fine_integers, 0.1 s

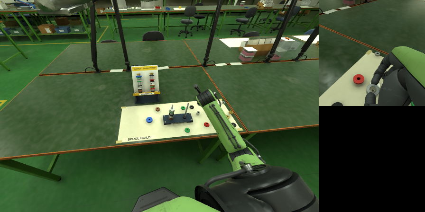R 525 -449 122, 44 1 -90, 3 -100 0, 8, tips 18 30 107, 19 62 108, 7 44 63, -10 42 56. Base. Head -18 48. Camera 125 -25 663, 64 -21 -74, -31 -95 0
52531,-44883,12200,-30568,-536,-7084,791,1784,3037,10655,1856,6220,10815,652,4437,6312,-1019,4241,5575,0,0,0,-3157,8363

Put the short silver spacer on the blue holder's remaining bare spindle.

51544,-40098,14486,-30284,-2051,-6953,0,1860,3785,10265,1995,5233,10331,651,4439,6303,-1016,4206,5630,-2,0,0,-3135,8344
